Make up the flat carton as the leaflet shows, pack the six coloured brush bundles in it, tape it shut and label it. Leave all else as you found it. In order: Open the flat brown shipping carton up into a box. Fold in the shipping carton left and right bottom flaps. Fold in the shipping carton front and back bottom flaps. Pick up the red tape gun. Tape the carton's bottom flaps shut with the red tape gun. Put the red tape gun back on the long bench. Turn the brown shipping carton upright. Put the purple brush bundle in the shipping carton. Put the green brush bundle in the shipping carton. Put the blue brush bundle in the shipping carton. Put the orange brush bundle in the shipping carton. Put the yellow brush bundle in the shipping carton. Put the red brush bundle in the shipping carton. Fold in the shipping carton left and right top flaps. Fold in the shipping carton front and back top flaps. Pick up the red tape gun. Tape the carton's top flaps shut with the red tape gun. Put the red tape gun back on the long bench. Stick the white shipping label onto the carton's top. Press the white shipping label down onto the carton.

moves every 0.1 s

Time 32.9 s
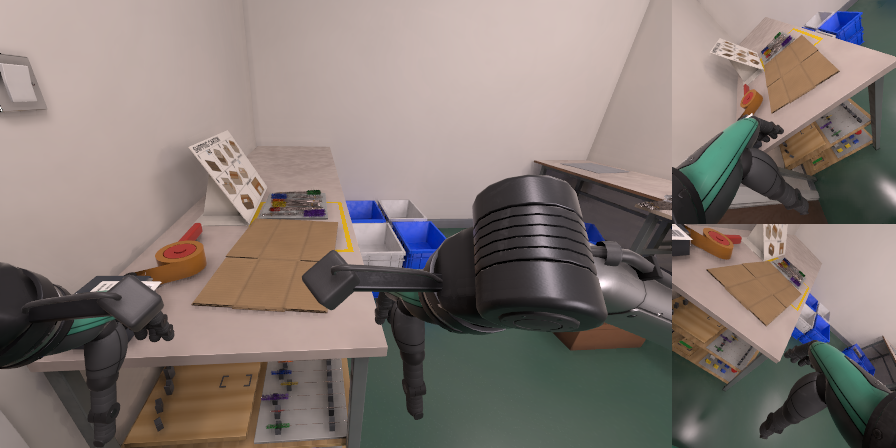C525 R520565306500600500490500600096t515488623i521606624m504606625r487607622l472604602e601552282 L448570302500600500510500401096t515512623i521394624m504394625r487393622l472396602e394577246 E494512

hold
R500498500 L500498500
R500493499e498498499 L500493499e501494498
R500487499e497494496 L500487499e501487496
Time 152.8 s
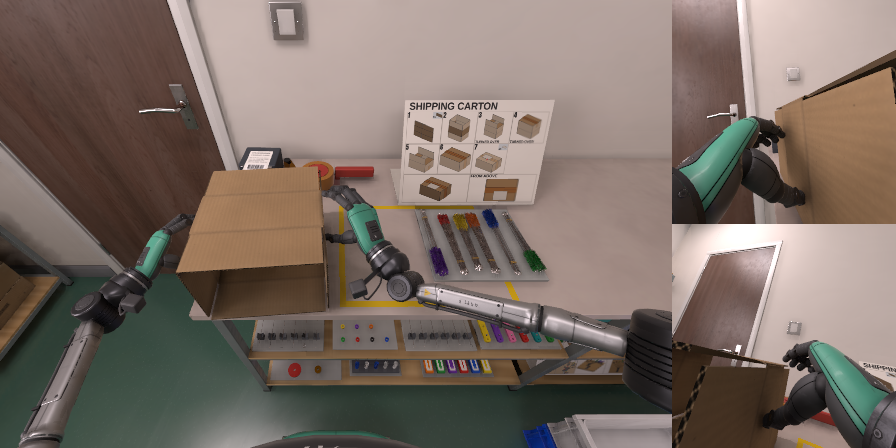C547 R497607359432541561500417555083t514498625i521596625m504596626r488596622l473595607e595578274 L424623353561552559511569428084t514503624i521404625m504404625r487403622l472403606e418599230 E500545

R499512501495502503500
R499517501493501500500 Lt502499500
R498519502492500499500t503498500
R498519502493499499500t503498500
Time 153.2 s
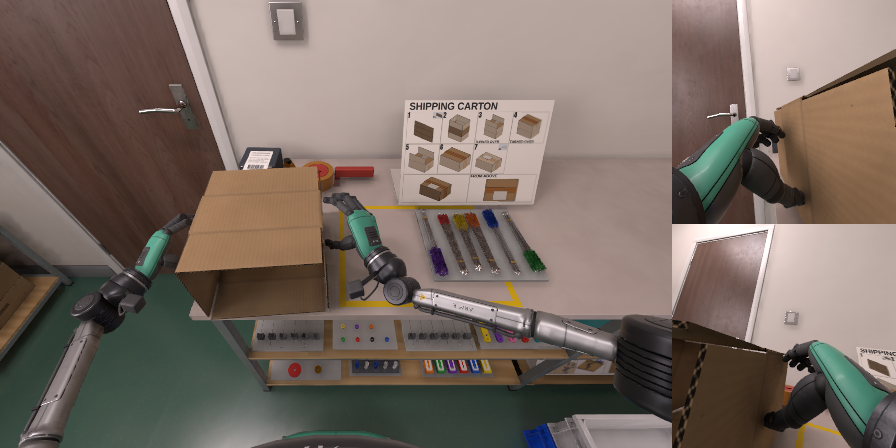C547 R497614360433545559502422562082t513499624i521596625m504596625r488596622l473595607e594579274 L424623353561552559511569428084t514503624i521404625m504404625r487403622l472403606e418599230 E500545

R499518502493499498500 Lt503499500
R499517501493499498500t504498500
R498516501493499498500
R498515500494499498500t504498500e497498503
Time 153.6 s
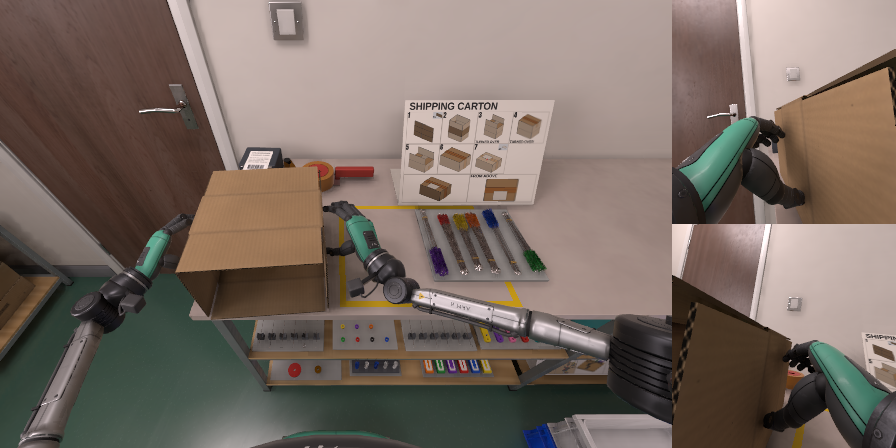C547 R497621360433552553499428570083t514498624i521596625m504596625r488596622l473595607e592580274 L424623353561552559511569428084t514503624i521404625m504404625r487403622l472403606e418599230 E500545

R498509500496499499500t504498500 Lt504499500
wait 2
Ri501498501 L501500500t505499501
hold
L502500500t505498501
R497500499 L503500500500500500500
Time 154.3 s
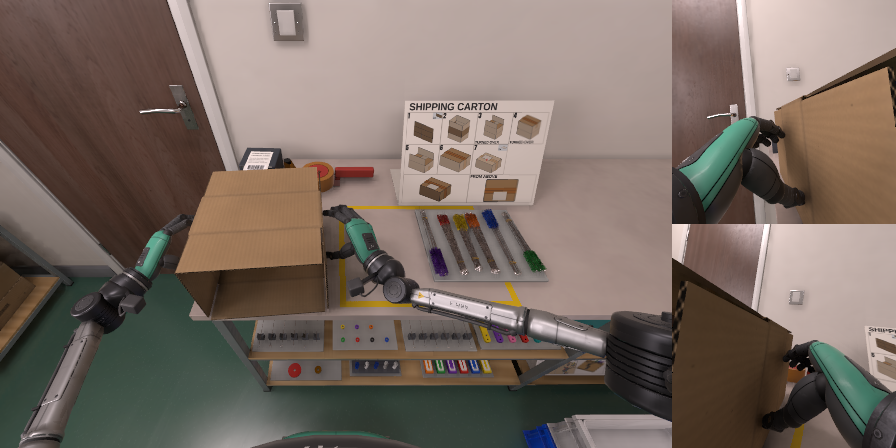C547 R497624360433555551498431572084t515497624i521597626m504596625r488596622l473595607e592580275 L424623353561552559511569428084t514503624i521404625m504404625r487403622l472403606e419600230 E500545

Ri501498500 Lt505498501i501501501
R496499499 L503500501500501500500
R496499499500499499500 Lt506498501
Ri502497501 L504500501500501500500
L504501500t502496501m500501500
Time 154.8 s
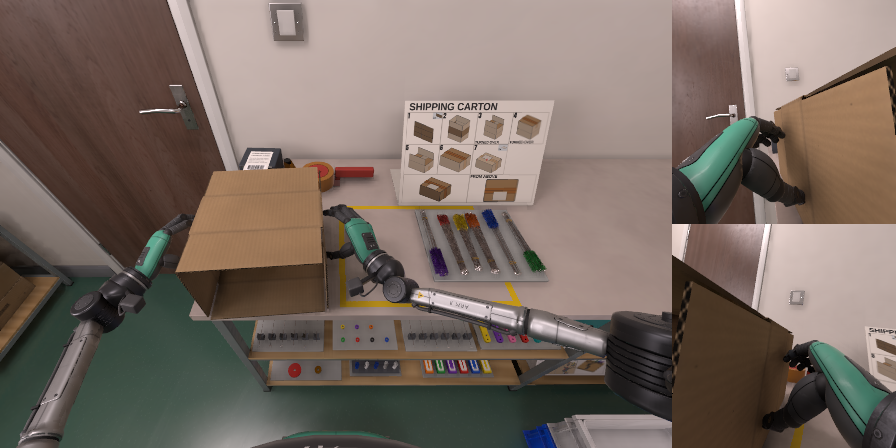C547 R497623360434555551498431572084t515497624i519597625m504596625r488596622l473595607e592580275 L424623353561553559510569428083t514502625i520404626m504404625r487403622l472403606e418599231 E500545

Ri503497501 Lt501490501i501504501m500503500
R496500499 Lt501482501i501509501m500505500
Rt503500501i504497501 Lt502480501i501511501m500505500
L503500500t503489500i501509501m500502500
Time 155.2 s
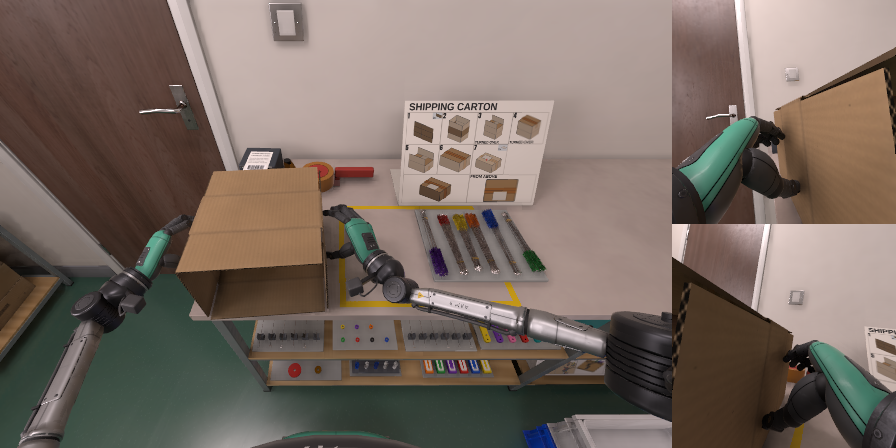C547 R497623360434555551498431572084t515497625i520596626m504596625r488596622l473595607e592580275 L424623353561552559510569428064t512487626i519407626m504409625r487403622l472403606e418599231 E500545

R496497499i504497500 L504498500t503499500i502505500m500499500
R496495499 L504496500t503506500i502502500m500497500
R496493499t503501500 L504494500t503508500i502499500
R496492499 L504493500t503508500i502497500m500498500
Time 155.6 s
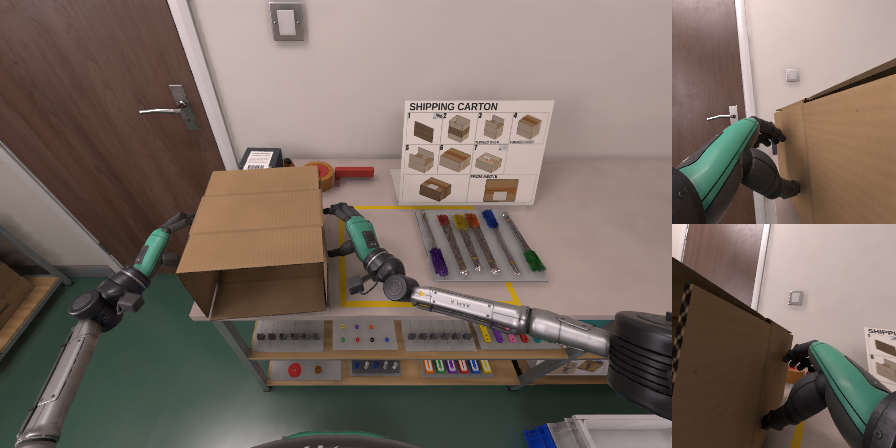C547 R497622360434555551498431572084t516496625i520596625m504596625r488596622l473595607e593579275 L424621353561553559510569428067t512491626i519410626m504407625r487403622l472403606e418599230 E500545

R496492499i504498501 L504493500t503508500i502496500m500498500
R496493498t502502500 L504493501t503507500i502496500
R496495498i504497501 L504495501t503506500
Lt503505499i502496499
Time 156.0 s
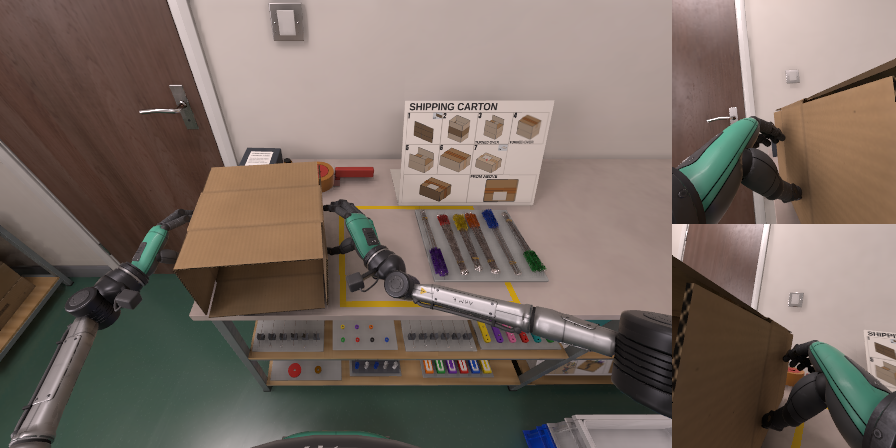C547 R497620360434555551498431572084t516497625i521597625m504596625r488596622l473595607e594579275 L424619353561553559510569428075t512497625i518408626m504405625r487403622l472403606e417599229 E500545

Rt501501500
Lt503497500i503500500m500501500
R497499498t501502500i504496501 L505499501t503499500i503499500
R505497494498500500500 L513498503498503500500t503500500i503499500m499500500
R514496489496502499500 L522496505496505500500t503502500i503498500m500499500
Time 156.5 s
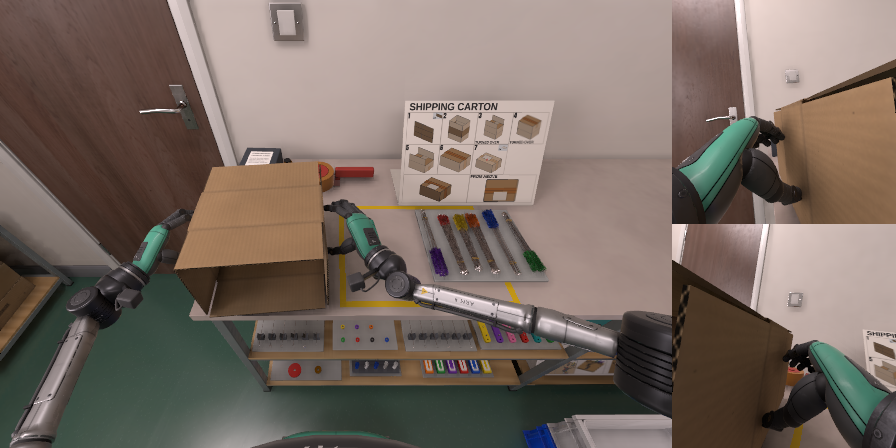C547 R499619360434555551499432573083t516498624i521597625m504596625r488596622l473595607e595578274 L426619354562553558510568427076t511498625i518407625m504406625r487403622l472403606e417599229 E500545

R518494488495503499500t501501500i504495501 L526494505495505500500
R517492489495503499500 L525493505494505500500t504502500e484492505
R514492491495503499500t500500499 L521492504494506500500t504503500
R511493492494503499500 L518492503495506500500
